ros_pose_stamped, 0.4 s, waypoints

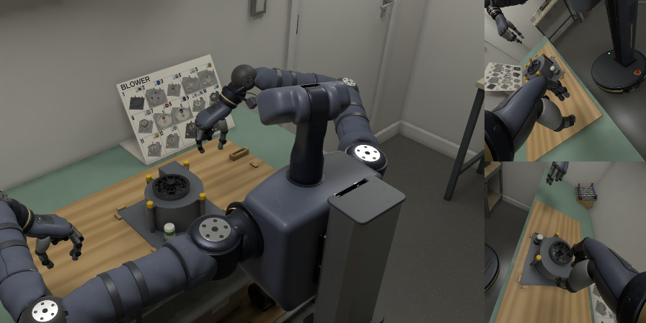R 468 -52 252, -1 1 -100, 27 96 1, 24, tips 15 19 125, 15 74 125, 6 43 74, -10 40 66, -21 39 59. L 371 443 187, 0 0 -100, 3 100 0, 40, tips 15 -19 124, 24 -74 125, 6 -75 125, -10 -41 66, -22 -39 60. Base. Camera -538 649 1050, 64 -52 -57, -62 -79 2
right_pose: {position: {x: 0.4685, y: -0.0523, z: 0.2525}, orientation: {x: -0.137, y: -0.991, z: -0.004, w: 0.008}}
right_gripper: {position: 0.0242}
right_thumb: {thumb_x: 0.0149, thumb_y: 0.0194, thumb_z: 0.1247}
right_index: {index_x: 0.0148, index_y: 0.0740, index_z: 0.1254}
right_middle: {middle_x: 0.0063, middle_y: 0.0433, middle_z: 0.0741}
right_ring: {ring_x: -0.0096, ring_y: 0.0399, ring_z: 0.0656}
right_little: {little_x: -0.0210, little_y: 0.0391, little_z: 0.0595}
left_pose: {position: {x: 0.3709, y: 0.4430, z: 0.1866}, orientation: {x: 0.017, y: 1.000, z: -0.001, w: 0.001}}
left_gripper: {position: 0.0399}
left_thumb: {thumb_x: 0.0149, thumb_y: -0.0194, thumb_z: 0.1243}
left_index: {index_x: 0.0235, index_y: -0.0740, index_z: 0.1252}
left_middle: {middle_x: 0.0064, middle_y: -0.0746, middle_z: 0.1253}
left_ring: {ring_x: -0.0099, ring_y: -0.0405, ring_z: 0.0657}
left_little: {little_x: -0.0216, little_y: -0.0388, little_z: 0.0597}
base: {forward: 0.0000, left: 0.0000, turn_left: 0.000}

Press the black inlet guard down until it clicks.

right_pose: {position: {x: 0.4667, y: -0.0557, z: 0.2397}, orientation: {x: -0.136, y: -0.991, z: -0.002, w: 0.011}}
right_gripper: {position: 0.0241}
right_thumb: {thumb_x: 0.0150, thumb_y: 0.0198, thumb_z: 0.1243}
right_index: {index_x: 0.0152, index_y: 0.0731, index_z: 0.1253}
right_middle: {middle_x: 0.0058, middle_y: 0.0435, middle_z: 0.0737}
right_ring: {ring_x: -0.0097, ring_y: 0.0401, ring_z: 0.0650}
right_little: {little_x: -0.0208, little_y: 0.0391, little_z: 0.0597}
left_pose: {position: {x: 0.3715, y: 0.4435, z: 0.1858}, orientation: {x: 0.017, y: 1.000, z: -0.001, w: 0.001}}
left_thumb: {thumb_x: 0.0150, thumb_y: -0.0195, thumb_z: 0.1243}
left_index: {index_x: 0.0235, index_y: -0.0741, index_z: 0.1252}
left_middle: {middle_x: 0.0064, middle_y: -0.0750, middle_z: 0.1253}
left_ring: {ring_x: -0.0100, ring_y: -0.0409, ring_z: 0.0652}
left_little: {little_x: -0.0213, little_y: -0.0388, little_z: 0.0598}
